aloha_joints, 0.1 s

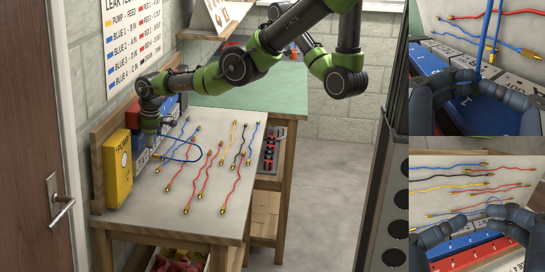R joints 43 -13 138 -2 -100 -135, 327 -379 1144, 23 37 -90, -16 93 34, 24, tips 0 -21 129, 12 20 130, -12 20 131. L joints -25 39 36 2 -68 -64, 637 -137 983, 9 -70 -71, 4 71 -70, 4, tips 0 11 126, 12 -10 130, -12 -12 131. Torso joints 837. Base. Camera 187 1258 1614, 18 -90 -40, -98 -21 2
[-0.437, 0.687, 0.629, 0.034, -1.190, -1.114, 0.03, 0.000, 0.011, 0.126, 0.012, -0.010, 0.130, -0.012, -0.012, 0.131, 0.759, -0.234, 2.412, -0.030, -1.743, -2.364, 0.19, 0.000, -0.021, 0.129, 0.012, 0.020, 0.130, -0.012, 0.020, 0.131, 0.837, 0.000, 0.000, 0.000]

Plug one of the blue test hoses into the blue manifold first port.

[-0.431, 0.734, 0.546, 0.034, -1.149, -1.117, 0.00, 0.000, 0.002, 0.121, 0.012, -0.001, 0.125, -0.012, -0.002, 0.125, 0.754, -0.230, 2.407, -0.033, -1.744, -2.360, 0.19, 0.000, -0.021, 0.130, 0.012, 0.020, 0.130, -0.012, 0.020, 0.131, 0.837, 0.000, 0.000, 0.000]
